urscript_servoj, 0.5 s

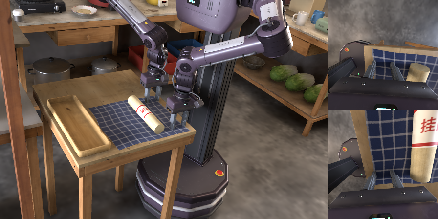R joints 78 19 -117 108 -64 -20 108, 316 -47 13, 0 0 -100, 94 -35 0, 40. L joints 80 35 -116 105 -61 -16 47, 384 141 13, 0 0 -100, 94 -35 0, 40. Torso joints 765. Camera 1340 706 774, -70 -47 -54, -61 78 12
servoj([1.3634, 0.3344, -2.0357, 1.8931, -1.1134, -0.3507, 1.8818]) # right
rq_move(163) # right
servoj([1.4021, 0.6185, -2.0271, 1.8312, -1.0645, -0.2733, 0.8199]) # left
rq_move(161) # left
set_torso([0.765])

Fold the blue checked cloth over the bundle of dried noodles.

servoj([1.3598, 0.3329, -2.0383, 1.8873, -1.1100, -0.3517, 1.8773]) # right
rq_move(176) # right
servoj([1.3977, 0.6187, -2.0284, 1.8249, -1.0602, -0.2724, 0.8172]) # left
rq_move(174) # left
